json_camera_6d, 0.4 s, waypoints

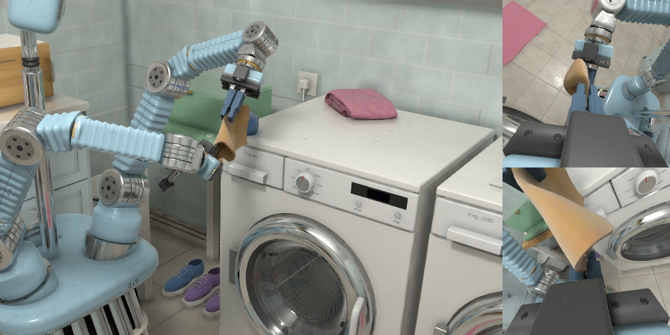R -94 -8 1464, 25 10 96, 77 58 -26, 8. L -55 -126 1447, -35 87 -34, -93 -30 20, 7. Camera 545, 3 -93 -37
{"right": {"position": [-0.094, -0.008, 1.464], "rotation": [0.586, -0.807, -0.072, 0.770, 0.582, -0.261], "gripper": 0.008}, "left": {"position": [-0.055, -0.126, 1.447], "rotation": [-0.068, -0.388, -0.919, -0.934, -0.300, 0.196], "gripper": 0.007}}

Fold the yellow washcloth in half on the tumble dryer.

{"right": {"position": [-0.094, -0.008, 1.464], "rotation": [0.584, -0.808, -0.073, 0.771, 0.581, -0.261], "gripper": 0.007}, "left": {"position": [-0.055, -0.126, 1.446], "rotation": [-0.069, -0.388, -0.919, -0.933, -0.301, 0.198], "gripper": 0.000}}
